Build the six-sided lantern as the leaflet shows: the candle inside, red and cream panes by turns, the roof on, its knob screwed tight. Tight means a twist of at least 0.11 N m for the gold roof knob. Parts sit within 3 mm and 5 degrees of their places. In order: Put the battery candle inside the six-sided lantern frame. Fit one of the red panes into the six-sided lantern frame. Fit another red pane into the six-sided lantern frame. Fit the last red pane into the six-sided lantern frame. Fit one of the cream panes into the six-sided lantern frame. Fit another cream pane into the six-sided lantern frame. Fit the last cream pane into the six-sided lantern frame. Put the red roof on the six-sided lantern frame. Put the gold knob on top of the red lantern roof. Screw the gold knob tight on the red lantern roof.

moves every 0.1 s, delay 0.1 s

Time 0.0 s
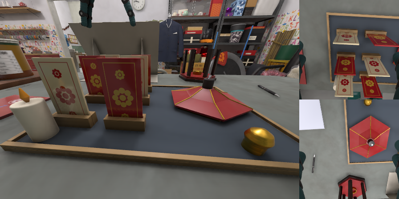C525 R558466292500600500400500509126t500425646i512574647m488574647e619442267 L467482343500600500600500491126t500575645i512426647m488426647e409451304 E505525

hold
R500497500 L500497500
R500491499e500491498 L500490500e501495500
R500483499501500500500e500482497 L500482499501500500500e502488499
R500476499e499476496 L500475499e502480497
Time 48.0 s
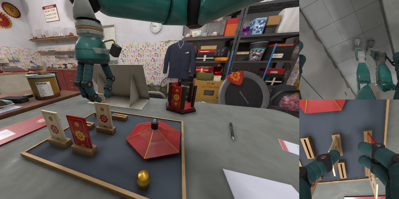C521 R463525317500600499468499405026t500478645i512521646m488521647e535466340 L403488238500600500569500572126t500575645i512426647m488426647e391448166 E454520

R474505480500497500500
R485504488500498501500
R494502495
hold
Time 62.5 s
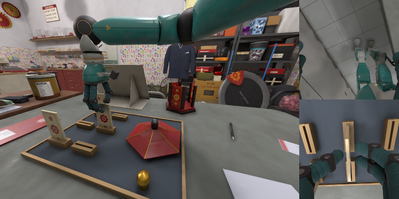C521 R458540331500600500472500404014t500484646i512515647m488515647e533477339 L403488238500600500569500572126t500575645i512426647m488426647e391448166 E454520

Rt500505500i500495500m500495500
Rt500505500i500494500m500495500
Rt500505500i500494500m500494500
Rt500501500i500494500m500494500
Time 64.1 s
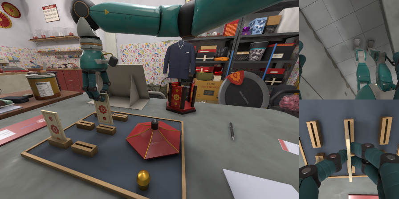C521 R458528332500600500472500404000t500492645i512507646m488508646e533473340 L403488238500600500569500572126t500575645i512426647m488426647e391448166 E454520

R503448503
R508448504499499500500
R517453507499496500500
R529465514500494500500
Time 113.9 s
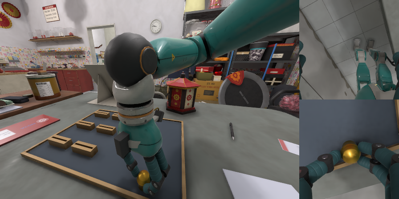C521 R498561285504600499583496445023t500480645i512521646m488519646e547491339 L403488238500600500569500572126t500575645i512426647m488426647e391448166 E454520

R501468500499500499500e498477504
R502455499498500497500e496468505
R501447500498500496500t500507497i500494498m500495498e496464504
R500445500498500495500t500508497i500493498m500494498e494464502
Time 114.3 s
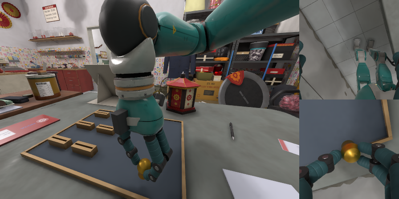C521 R499548285506600497583494445022t500481645i512520646m488519646e546482341 L403488238500600500569500572126t500575645i512426647m488426647e391448166 E454520

R499444500t500509497i500492498m500493498
R499445500499500498500
R501447504500499500500
R503447509501497503500
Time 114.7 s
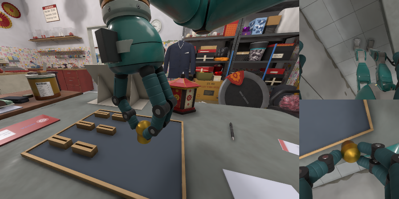C521 R499525285510599496583489445021t500481645i512520646m488518646e545467341 L403488238500600500569500572126t500575645i512426647m488426647e391448166 E454520

R510454519501492504500
R518461530501488504500
R523474541501485503500
R524485547501483502500
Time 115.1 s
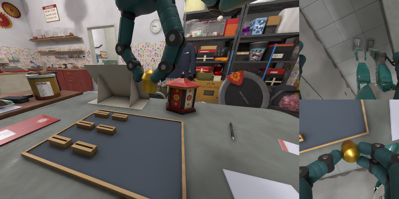C521 R503505293505600498589495454021t500481645i512520646m488518646e559455340 L403488238500600500569500572126t500575645i512426647m488426647e391448166 E454520

R523495549501481500500
R521500550501481500500
R521503549500481500500
R521503548500481501500
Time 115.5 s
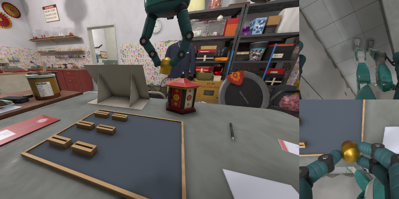C521 R512501314503600499598497478021t500481645i512520646m488518646e582451332 L403488238500600500569500572126t500575645i512426647m488426647e391448166 E454520

R521501548501480501500
R521499550501480501500
R522499551501481500500
R524501551501481500500
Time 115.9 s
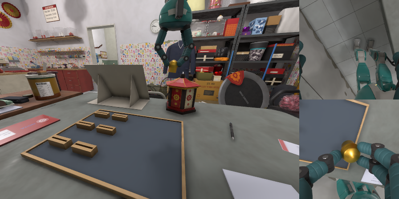C521 R521502335502600500600498507021t500481645i512520646m488518646e594447324 L403488238500600500569500572126t500575645i512426647m488426647e391448166 E454520

R525502552500480501500
R526502553500480501500
R525500553501481501500
R524499550501481500500t500507498i500494499m500495499
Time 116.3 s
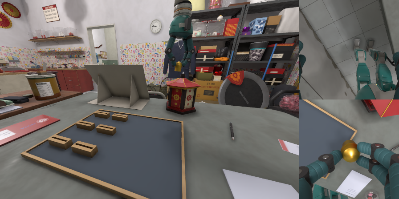C521 R532502357501600500594499534014t500485644i512517645m488516645e597446321 L403488238500600500569500572126t500575645i512426647m488426647e391448166 E454520

R523499548500481500500t500505499i500496499m500496499
R496500492500503500500t500498503i500500502m500500502
Rt500497504i500500503m500500503
Rt500499503m500499502
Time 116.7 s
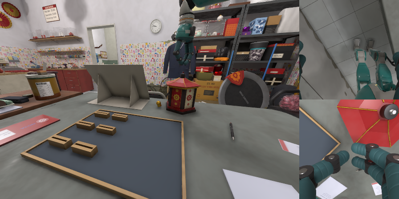C521 R538502371500600499588501548003t500491643i512511644m488511645e596447323 L403488238500600500569500572126t500575645i512426647m488426647e391448166 E454520

R499500499t500503501i500497501m500496501
Rt500505500i500494500m500495500
Rt500505500i500494500m500494500
Rt500502500i500497500m500498500
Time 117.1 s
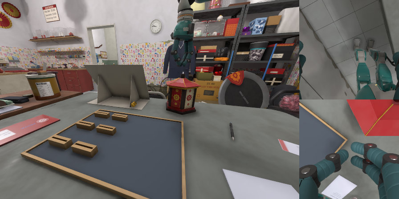C521 R536502366500600500590500544001t500491646i512510647m488509647e596446322 L403488238500600500569500572126t500575645i512426647m488426647e391448166 E454520

Rt500505498i500496498m500496498
Rt500509496i500493497m500493497
Rt500511495i500492496m500491496
Rt500509496
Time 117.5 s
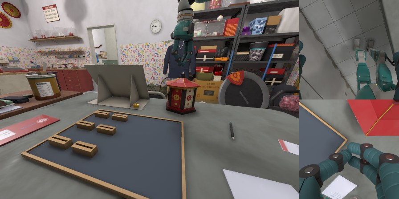C521 R536502366500600500590500544000t500496645i512505646m488505646e596446322 L403488238500600500569500572126t500575645i512426647m488426647e391448166 E454520

hold
hold
hold
R493504501500497499500t500505497i500496498m500495498
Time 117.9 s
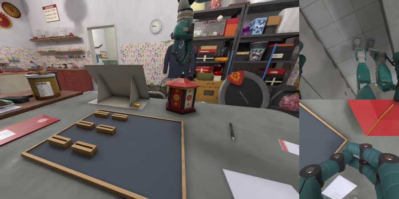C521 R536502366500600500590500544000t500497644i512504646m488504646e596446322 L403488238500600500569500572126t500575645i512426647m488426647e391448166 E454520

R484509502501494498500t500493500i500507500m500506500
R475515504501489498500t500479501i500520501m500520501
R469519505501485497500t500474501i500521501m500520500
R465522506502484496500i500519501m500520501
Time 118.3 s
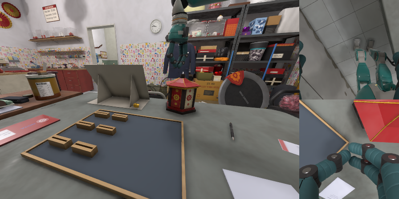C521 R530505367502600501585498552003t500490644i512511646m488510646e592451327 L403488238500600500569500572126t500575645i512426647m488426647e391448166 E454520

R465523507503484496500
R465523507503483497500t500496500
R465522506503483497500
R465522506503483497500
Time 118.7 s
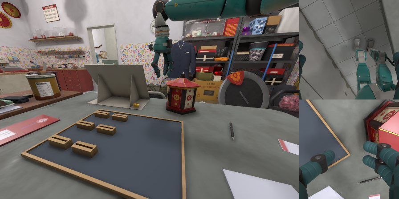C521 R515515370507600505570491571042t500470645i512529647m488529647e579461336 L403488238500600500569500572126t500575645i512426647m488426647e391448166 E454520

R465522506503483497500e468515510
R466523507503483497500
R466524510504484498500
R467527513504486498500
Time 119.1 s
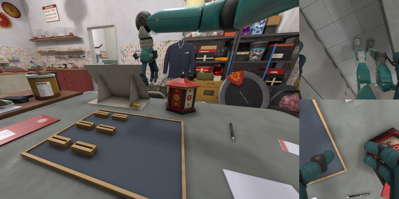C521 R500525373510599511549485586043t500469645i512530647m488529647e565469340 L403488238500600500569500572126t500575645i512426647m488426647e391448166 E454520

R468528515503487499500
R472529518503489499500
R477528521503491499500
R481527523502492500500
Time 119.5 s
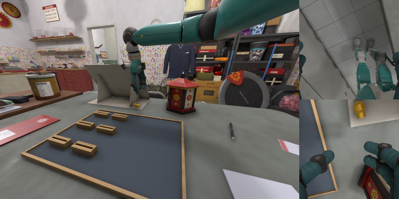C521 R487536379509598517531481593043t500469645i512530647m488529647e551477341 L403488238500600500569500572126t500575645i512426647m488426647e391448166 E454520

R484525524502494500500
R487521520502495500500
R490515515
R495508508501498500500
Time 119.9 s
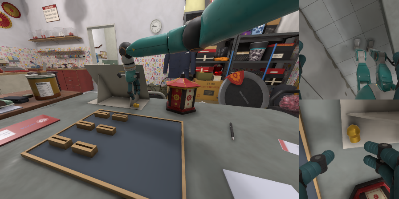C521 R479547389509598520522478595043t500469645i512530647m488529647e539482340 L403488238500600500569500572126t500575645i512426647m488426647e391448166 E454520

hold
R500500501
hold
R500500500
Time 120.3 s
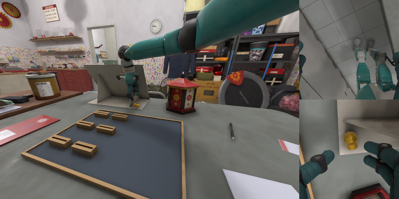C521 R478549391508597521520478595043t500469645i512530647m488529647e536483339 L403488238500600500569500572126t500575645i512426647m488426647e391448166 E454520

R500501500
R501506502500499501500
R502512504500498502500
R503516504501498503500
R503518504501498503500
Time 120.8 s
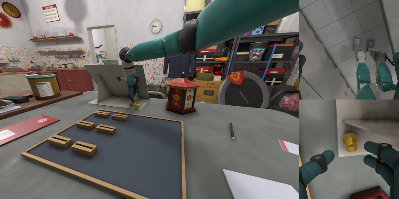C521 R478552392507597521519478596043t500469645i512530647m488529647e537485339 L403488238500600500569500572126t500575645i512426647m488426647e391448166 E454520

R502519505501497502500
R501519505500497502500
R501517504
R501514503
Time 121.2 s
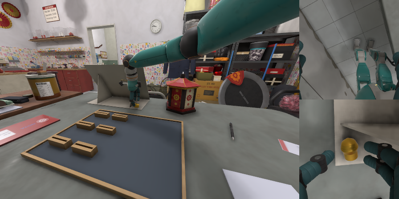C521 R479560394502597522516478596043t500469645i512530647m488529647e538489339 L403488238500600500569500572126t500575645i512426647m488426647e391448166 E454520

R500510502
R500507502
R500504501
R500502500
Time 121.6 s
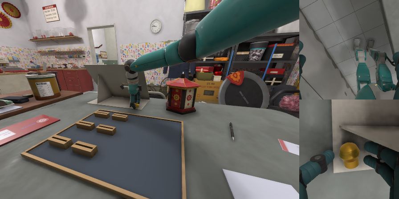C521 R479564395502598522516478596043t500469645i512530647m488529647e537491338 L403488238500600500569500572126t500575645i512426647m488426647e391448166 E454520

hold
hold
Rt500504500i500496500m500495500
Ri500495500
Rt500504500i500495500m500494500
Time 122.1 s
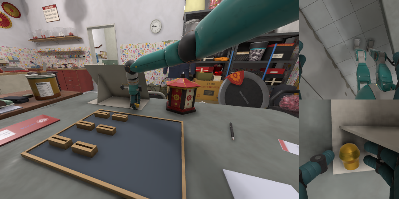C521 R479565395502597522516478596041t500470645i512529647m488529647e536491338 L403488238500600500569500572126t500575645i512426647m488426647e391448166 E454520

Rt500504500i500495500m500494500
Rt500504500i500495500m500494500
Rt500504500i500495500m500494500
Rt500504500i500495500m500494500
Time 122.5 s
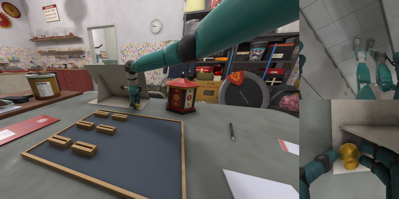C521 R479565395502597522516478596029t500475645i512523647m488521647e536491338 L403488238500600500569500572126t500575645i512426647m488426647e391448166 E454520

Rt500499500i500495500m500500499
Rt500499500i500495500
Rt500504499i500498499m500496499
Rt500511497i500496498m500492498
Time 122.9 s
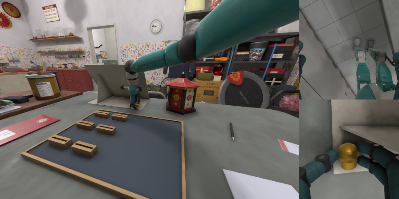C521 R479565395502597522516478596026t500475646i512518647m488519646e536491338 L403488238500600500569500572126t500575645i512426647m488426647e391448166 E454520

Rt500515495i500492497m500488497
Ri500491497m500490497
hold
R500499500
